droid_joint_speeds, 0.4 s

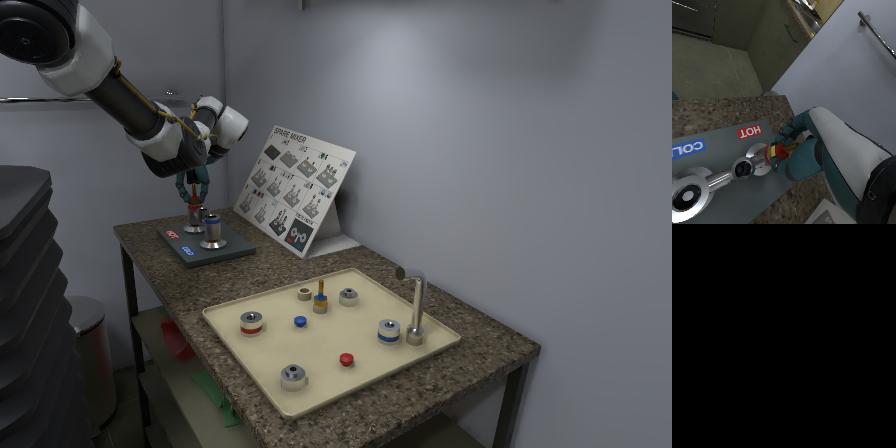R joints 38 27 60 56 -88 -70, 545 -371 116, 0 0 -100, 51 86 0, 23, tips 15 26 125, 24 63 126, 7 65 126, -10 40 66, -22 39 59. Torso joints 460. Base. Camera -697 -352 512, 89 -30 -36, -30 -95 5

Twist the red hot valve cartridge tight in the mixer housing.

[-0.59, -0.01, 0.86, -0.55, 0.61, 1.67, 0.95, 0.002, 0.033, -0.010, -0.002, -0.011, -0.005, -0.001, -0.018, -0.007, 0.000, 0.000, -0.011, 0.002, 0.000, -0.008, 0.000, 0.000, 0.000, 0.000]
